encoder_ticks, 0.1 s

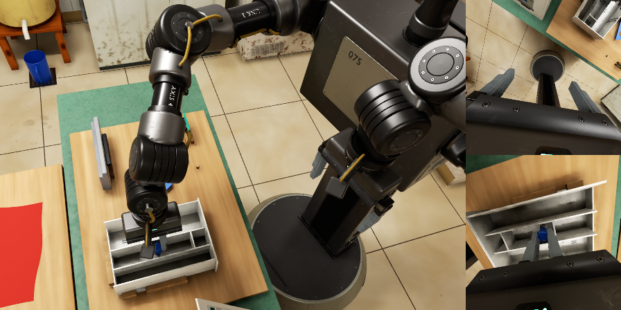R joints 101 1 -119 67 -60 22 -93, 619 -44 66, 3 11 -99, 96 -29 -1, 17. L joints 139 26 -95 129 -73 44 -162, 357 149 332, 0 0 -100, 0 -100 0, 110. Torso joints 755. Base. Camera 740 291 909, -39 -43 -81, -82 56 9
3195,2060,696,2807,1362,2299,986,17,3625,2343,965,3512,1220,2548,201,110,755,0,0,2048

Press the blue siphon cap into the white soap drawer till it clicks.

3189,2059,694,2804,1366,2295,985,0,3625,2343,965,3512,1220,2548,200,110,755,0,0,2048
